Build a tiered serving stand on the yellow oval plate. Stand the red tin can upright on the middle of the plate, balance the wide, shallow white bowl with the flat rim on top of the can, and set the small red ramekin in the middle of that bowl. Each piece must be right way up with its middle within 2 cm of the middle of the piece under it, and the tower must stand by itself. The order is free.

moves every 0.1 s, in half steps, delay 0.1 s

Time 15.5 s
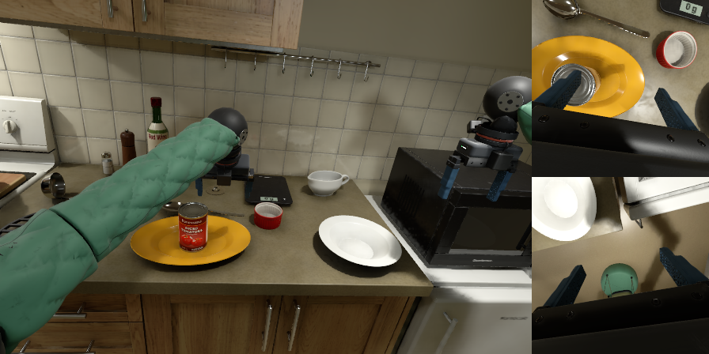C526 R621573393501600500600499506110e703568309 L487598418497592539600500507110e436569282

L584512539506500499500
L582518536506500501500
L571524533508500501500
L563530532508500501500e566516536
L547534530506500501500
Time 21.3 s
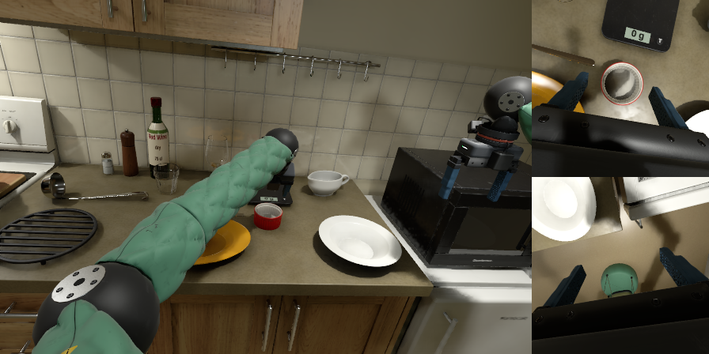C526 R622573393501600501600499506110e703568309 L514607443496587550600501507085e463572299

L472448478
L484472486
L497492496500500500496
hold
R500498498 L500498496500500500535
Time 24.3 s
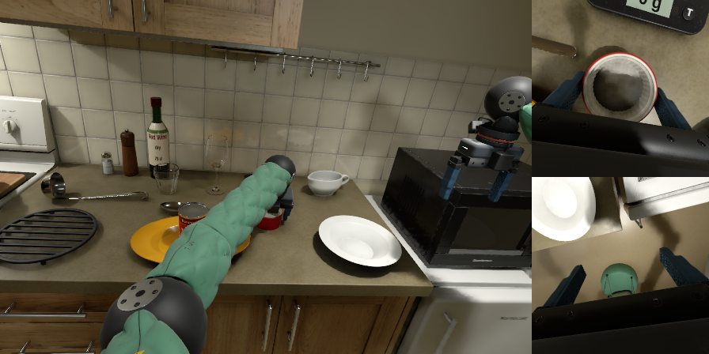C526 R622573392501600501600499506110e703568309 L517632446497592539600500507090e476580304

L500496496500500500490
L499496496500500500490
L498496498500500500490
hold
hold
hold
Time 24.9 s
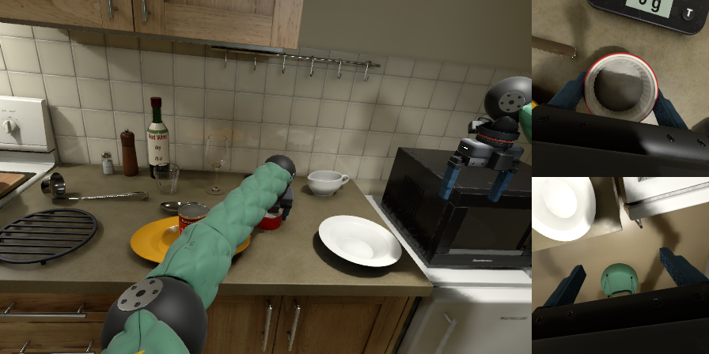C526 R622573393501600500600499506110e703568309 L517632446497592538600500507090e476580304

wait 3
L499494496
hold
hold
L500492498
L500488498
L500482496
L499480496
L498480498
L500480498
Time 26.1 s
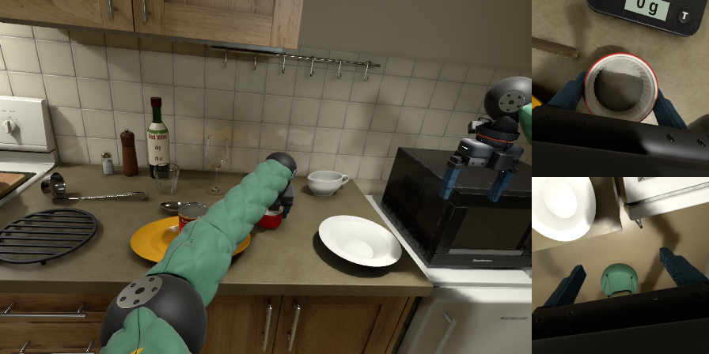C526 R622573393501600500600499506110e703568309 L518629446497592538600500507090e476579304

L500482496
L499486496
L499490496
hold
hold
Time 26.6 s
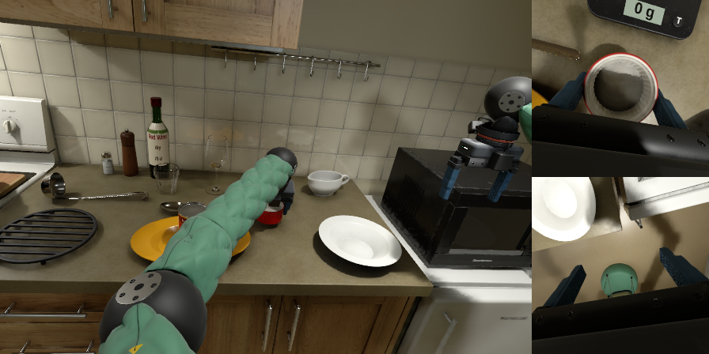C526 R622573393501600500600499506110e703568309 L518626446497592538600500507090e476578304

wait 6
L499484496
L499474494
L497468492
L497466492
L495464493
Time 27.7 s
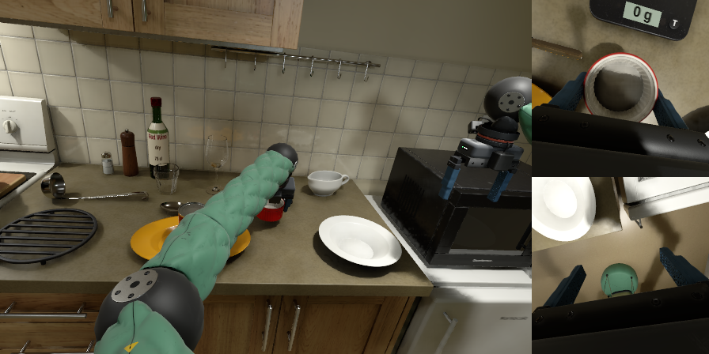C526 R622573393501600500600499506110e703568309 L517623446497592538600500507090e475577304

L493462493
L493462491e521484511
L495458491e519480508
L493456489
L492456487
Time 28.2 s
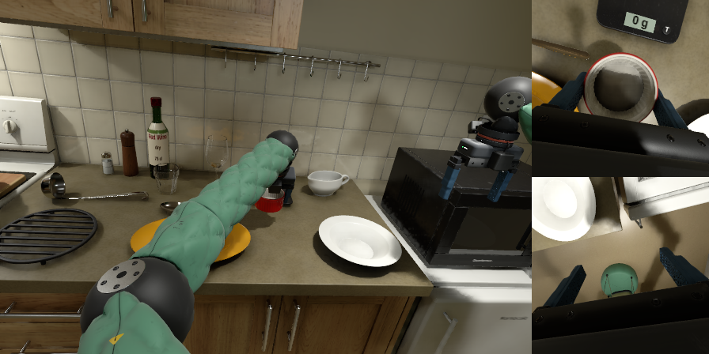C526 R622573393501600500600499506110e703568309 L516613444497592539600500507090e472572304

L486454486
L482452484
L476450479
L475450475
L471450472
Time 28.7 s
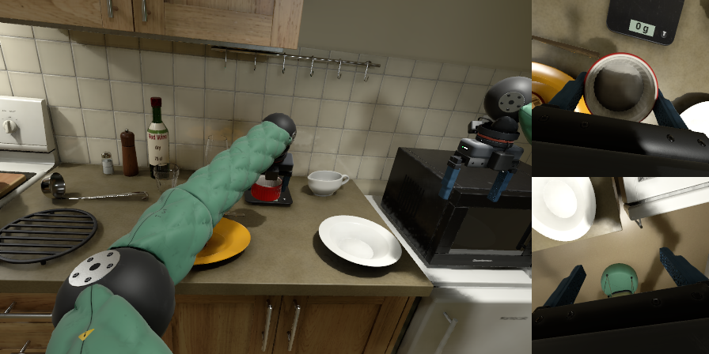C526 R622573393501600500600499506110e703568309 L512602441497592539600500507090e466568302

L463450471e485486492
L456456468e479488489
L448462465e474494485
L444470465e474500485
L440474464e470500480
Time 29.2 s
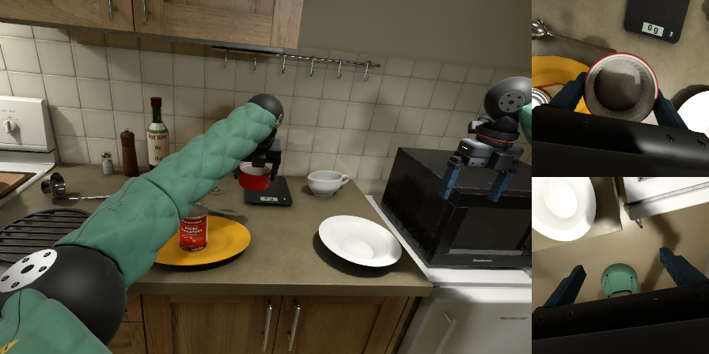C526 R622573392501600500600499506110e703568309 L502591433497592539600500507090e455565296

L434476466e470500480
L430476465e468498478
L426482465e468502478
L426486467e469504474
L425490469e473504476
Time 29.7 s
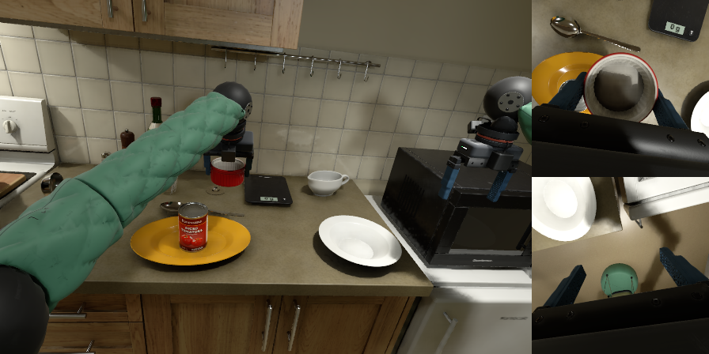C526 R622573392501600501600499506110e703568309 L484586424497592539600500507090e440564287

L423488470
L421490470
L425492473
L429492475
L428492477
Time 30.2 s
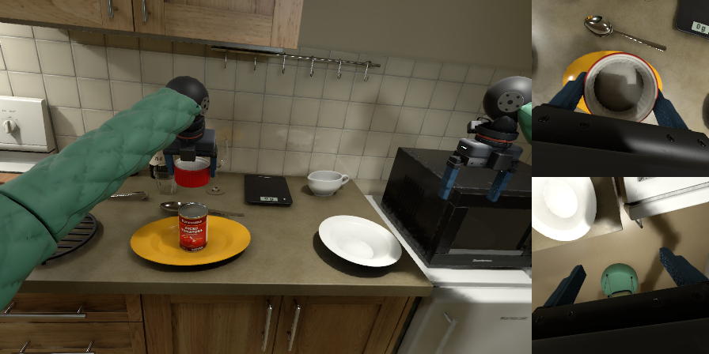C526 R621573392501600501600499506110e703568309 L463584417497592538600500507090e429564277

L432490480e488496486
L434490482
L433492484
L437496486
L443498489
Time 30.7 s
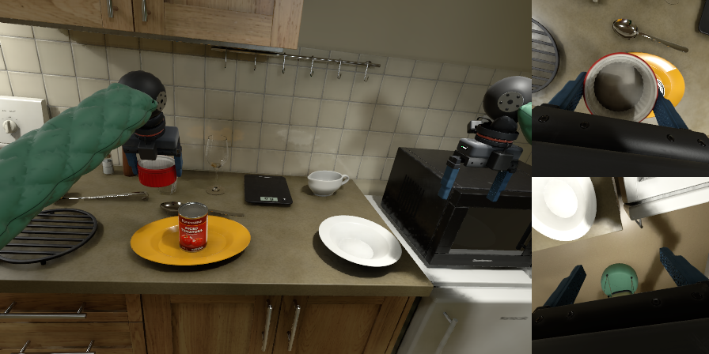C526 R621573392501600501600499506110e703568309 L443584412497592538600500507090e421563269

L443498489
L451496490
L455494488
L455492488e505496505
L459492489
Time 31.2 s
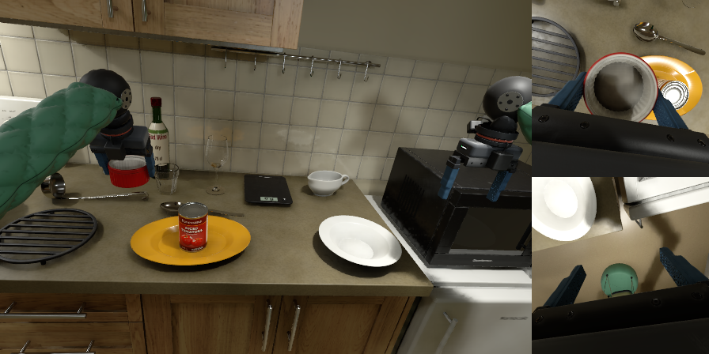C526 R621573393501600500600499506110e703568309 L428584410497592538600500507090e418564265

L461494491
L465496492502500500500
L469494492
L471494490
L473494491
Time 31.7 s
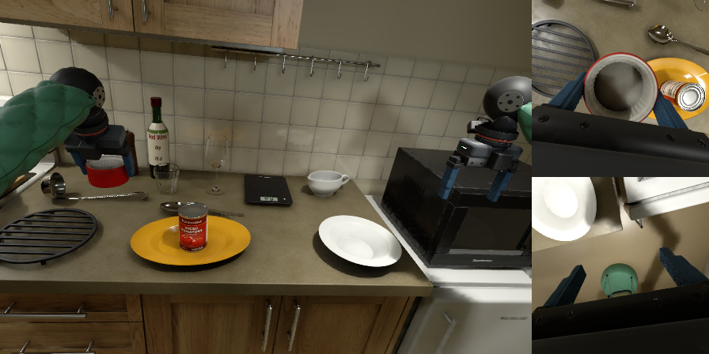C526 R621573392501600500600499506110e703568309 L417584408497592539600500507090e415563262

L473494491
L477494491
L479494493
L489494495
L499494496
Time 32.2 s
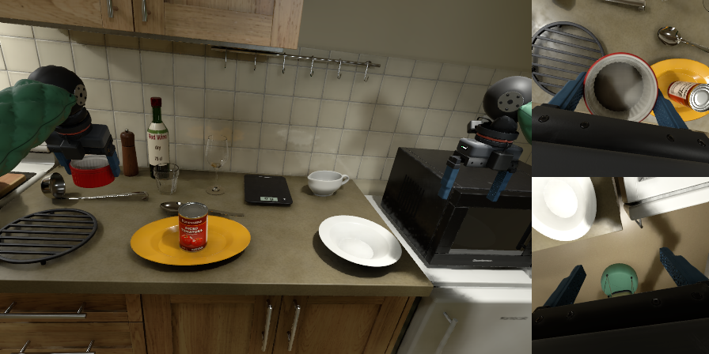C526 R621573392501600501600499506110e703568309 L409584406497592539600500507090e414563260

hold
L502494498
R502498496500500500460
R499500494503504504460e494502503
R495504491505506507460e504502497
R495508489505506509460e506500497
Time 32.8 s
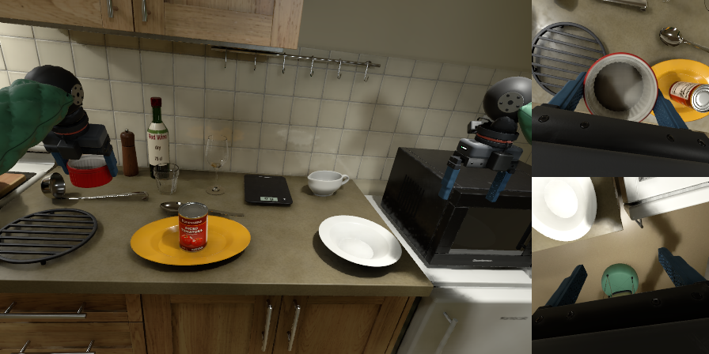C526 R621573392500600501600500505095e704568308 L409584406497592539600500507090e414563260

R493510489507508511466e509504495
R493512491507508511500e511504493
R491514491507508511500e511502493
R491514491506510513500e513498494
R491514491508512513500
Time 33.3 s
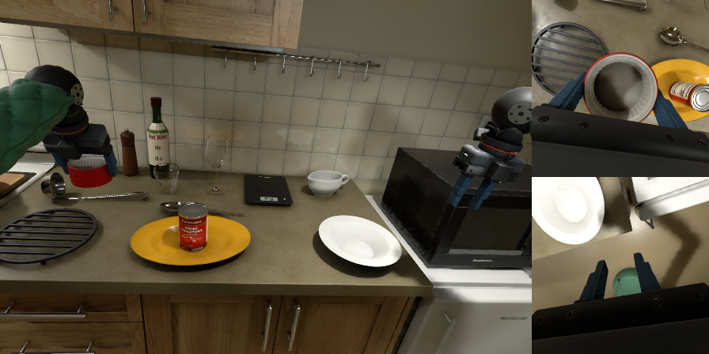C526 R619577390492599507600509499040e710568305 L409584406497592539600500507090e414563260

R489514491510512513500
R485516488510512515500
R484518486510512517500
R484520486512514520500
R483520488514516520500
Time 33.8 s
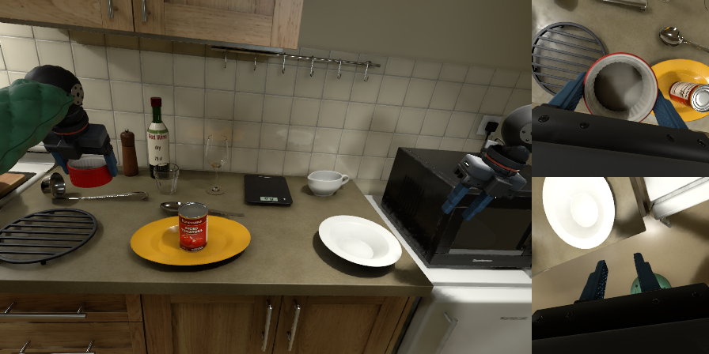C526 R614582388480596517597522489040e716573300 L409584406497592539600500507090e414563260

R484522486514516520500e506556483
R483524488513516522500e504558482
R483526490513518522500e509554479
R483528488515520524500
R483526488517520524500
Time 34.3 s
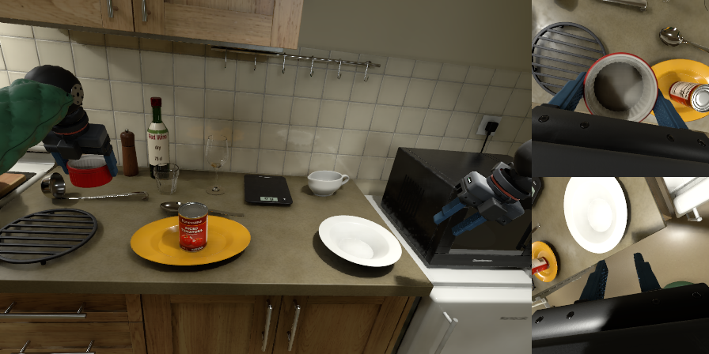C526 R609588385466588533588542478040e722585294 L409584406497592539600500507090e414563260

R483528488517520524500
R483530490517520526500
R483532490517520526500
R485532488517522524500
R485532488517522526500
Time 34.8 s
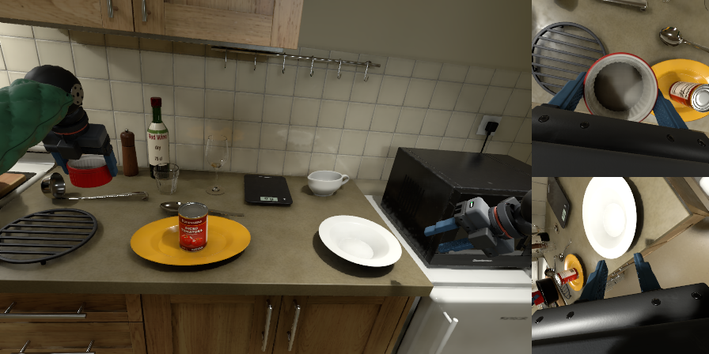C526 R604597383456572553571564471040e727599284 L409584406497592539600500507090e414563261

R485532490517520526500
R487530490517520524500
R489530491517520524500
R487528492517520524500
R486528496515518522500e467574474
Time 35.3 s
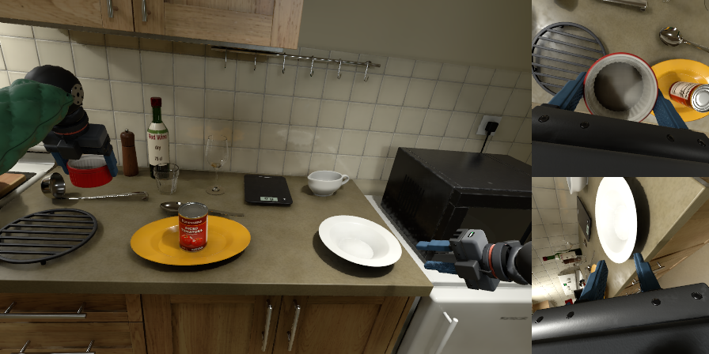C526 R600606381454552572548583470040e727616275 L409584406497592539600500507090e414563261

R486526498516518520500e465570474
R488524497514518520500e457576471
R492522497514516520500e454578468
R492524499512516518500e451576470
R492522501512514516500
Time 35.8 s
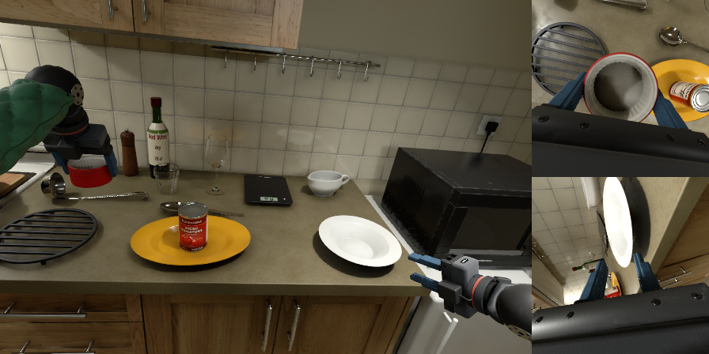C526 R597613380458533584526594476040e719636265 L409584406497592539600500507090e414563261

R494520503512514516500
R496518503510512515500
R496516503508512513500
R496512503509510511500
R495512505509510511500
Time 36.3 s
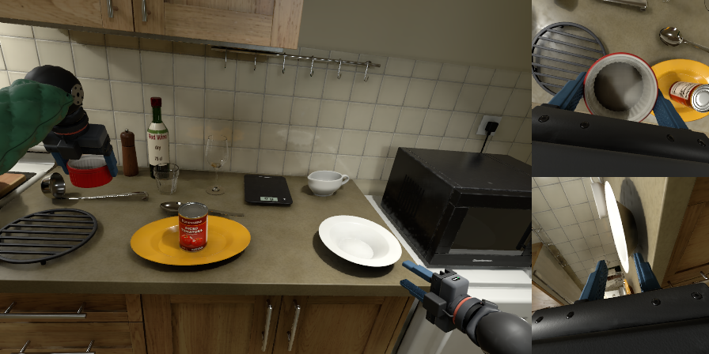C526 R595619381465520591510598482040e707652256 L409584406497592539600500507090e415563261

R495512505
R493510505
R497508506e487502508
R497508506e487500510
R500504504e489500509
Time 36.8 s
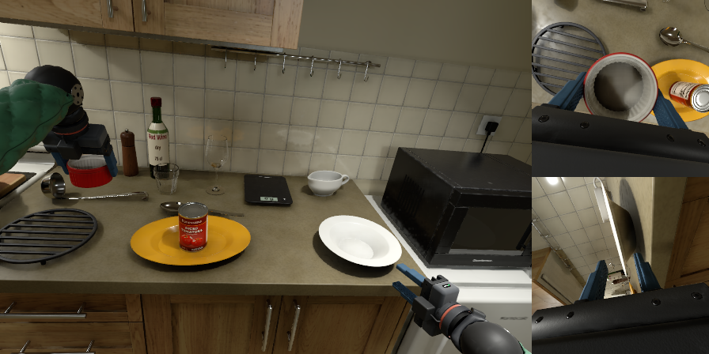C526 R593623383468515594504599486040e699659253 L409584406497592539600500507090e415563261

R500498500e491500509
Re493498507
hold
hold
hold
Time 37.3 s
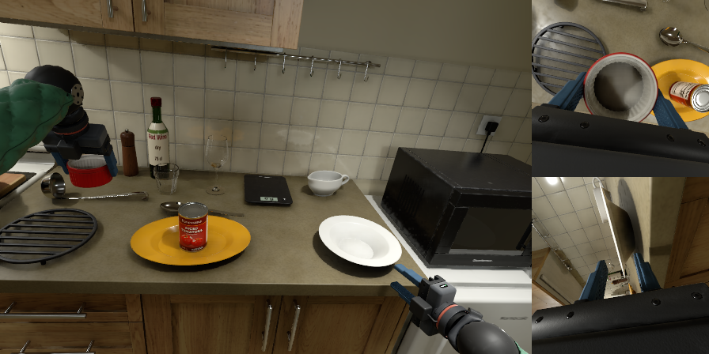C526 R592623384468515594504599486040e699659253 L409584406497592539600500507090e415563261

R502496498
R504494497
hold
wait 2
R500498504500500500478
R499500510
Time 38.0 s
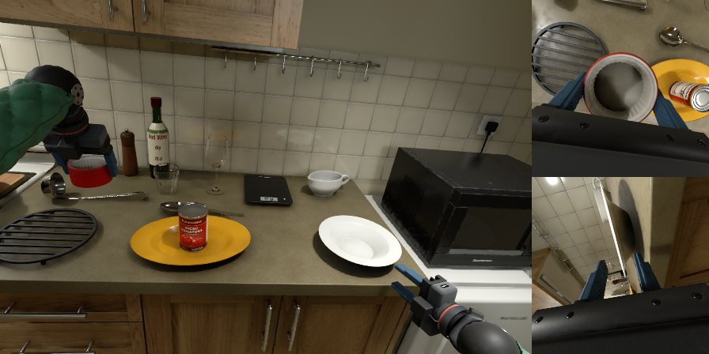C526 R593623384468515594504599486040e699659253 L409584406497592539600500507090e415563261

R496500514502500502500
R496500518
R493500523e479496524
R493498527e478494528
R492500529502500500500e474496527
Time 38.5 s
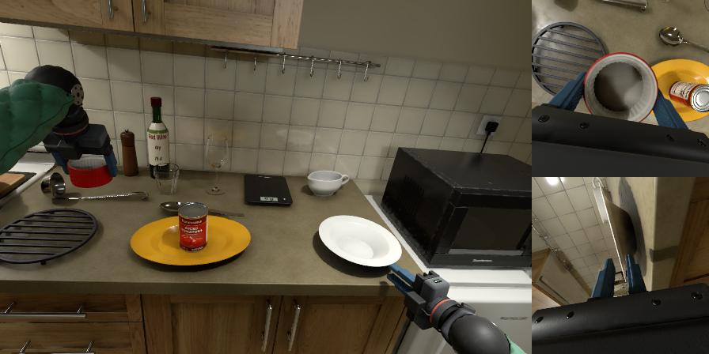C526 R591624389468514594504599486018e696659255 L409584406497592539600500507090e415563261

R492500529e475496525
R493500525e475496521
R493502521e477496519
R496500516502500502500e482498516
R499498512e484498514
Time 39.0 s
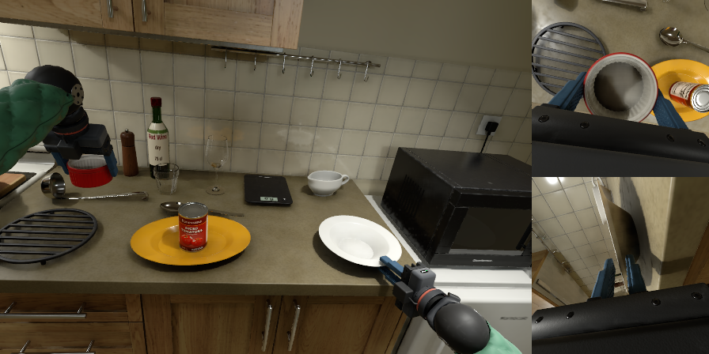C526 R588625396468513594504599487018e692658260 L409584406497592539600500507090e414563261

Re487498510
hold
R502498498
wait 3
R502496500500500500482
hold
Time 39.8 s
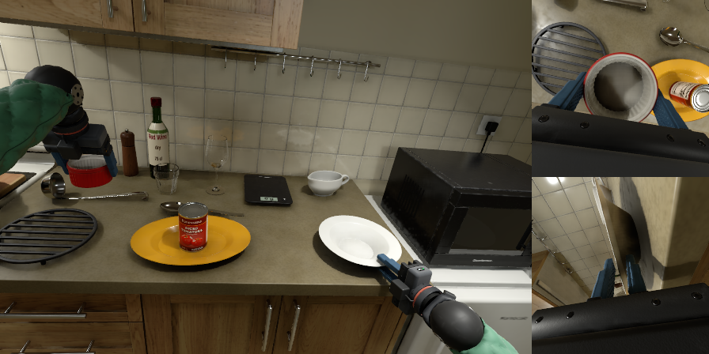C526 R588625398468512594503599488018e690658261 L409584406497592539600500507090e414563261

hold
hold
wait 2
R502494498
R502490498
R504488499
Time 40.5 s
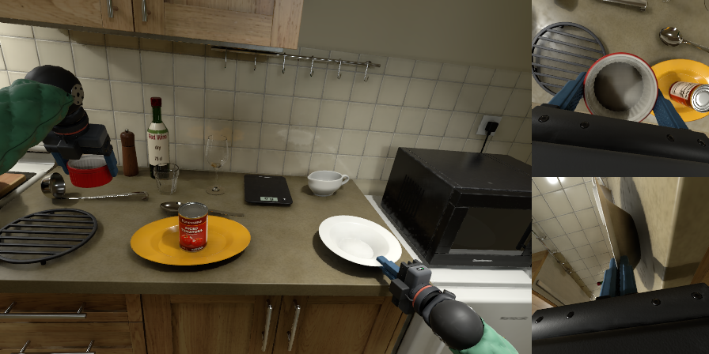C526 R588625399468513594503599488002e690658261 L409584406497592539600500507090e414563261

R504486499
R504482499
R502478498
R500478498
R500480496e489500509
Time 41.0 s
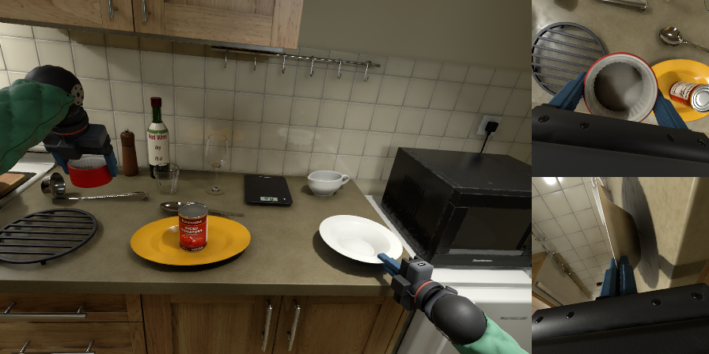C526 R588623399468515594504599486002e691656263 L409584406497592539600500507090e414563261

R502484496508500503500e491500507
R504486499e491500505
Re487502504
hold
hold
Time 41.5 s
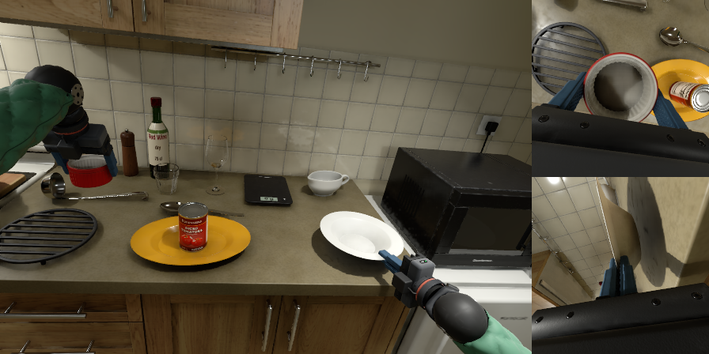C526 R588620399468513594503599487002e692655264 L409584406497592539600500507090e414563261

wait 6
R502492496
hold
hold
hold
R498482498
R496472498
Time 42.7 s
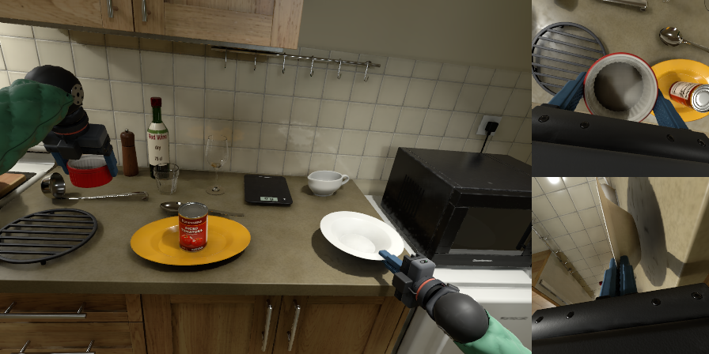C526 R588620399468513594503599487003e692655264 L409584406497592539600500507090e414563261

R492464497506498501500
R492466497
R492466499
R488466501504498502500
R482464500e486484529
